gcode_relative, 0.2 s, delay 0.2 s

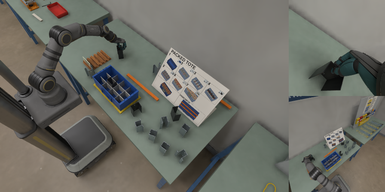R 638 70 79, 0 0 -100, 89 -46 0, 0, tips 13 36 105, 18 46 105, 4 46 106. Base. Camera 78 -789 1031, 36 38 -85, 74 -68 0

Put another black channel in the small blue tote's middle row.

G91 G1 X0.2 Y-0.5 Z13.0
